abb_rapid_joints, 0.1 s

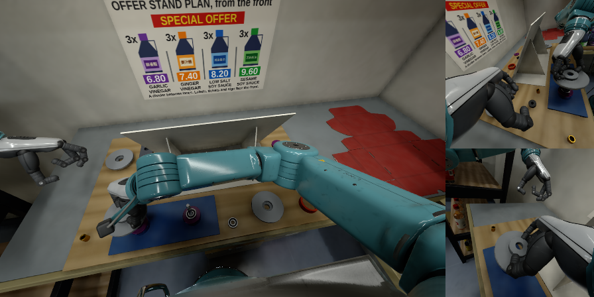R joints 66 -2 -81 106 40 -71 70, 307 202 118, -25 29 -92, 76 65 -1, 24, tips 17 20 107, 16 73 108, 6 45 63. L joints 36 52 -6 89 99 -100 -23, 419 340 164, -36 -30 -88, -64 77 0, 26, tips 16 -18 107, 17 -76 107, 6 -44 74. Torso joints 353. Base. Camera 130 -13 526, 65 -11 -75, -16 -99 0
T_ROB_R: MoveAbsJ [65.6,-1.8,-81.2,106.2,39.6,-71.1,69.8], vmax, fine, tool0;
T_ROB_R: g_MoveTo 24.2;
T_ROB_R: Set_thumb [16.7,19.6,106.6];
T_ROB_R: Set_index [16.5,73.1,107.5];
T_ROB_R: Set_middle [6.3,44.5,62.7];
T_ROB_L: MoveAbsJ [35.7,52.5,-5.9,89.0,98.8,-100.2,-23.1], vmax, fine, tool0;
T_ROB_L: g_MoveTo 26.4;
T_ROB_L: Set_thumb [16.1,-18.2,106.6];
T_ROB_L: Set_index [16.8,-75.6,107.2];
T_ROB_L: Set_middle [6.2,-43.7,73.9];
Set_torso [353.0];
Set_base [0.0,0.0,0.0];

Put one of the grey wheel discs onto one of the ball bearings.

T_ROB_R: MoveAbsJ [64.7,-1.6,-82.0,105.7,38.7,-70.1,69.6], vmax, fine, tool0;
T_ROB_R: g_MoveTo 9.4;
T_ROB_R: Set_thumb [17.1,26.4,104.6];
T_ROB_R: Set_index [17.4,65.4,104.9];
T_ROB_R: Set_middle [6.3,44.6,62.6];
T_ROB_L: g_MoveTo 26.2;
T_ROB_L: Set_thumb [16.2,-18.3,106.2];
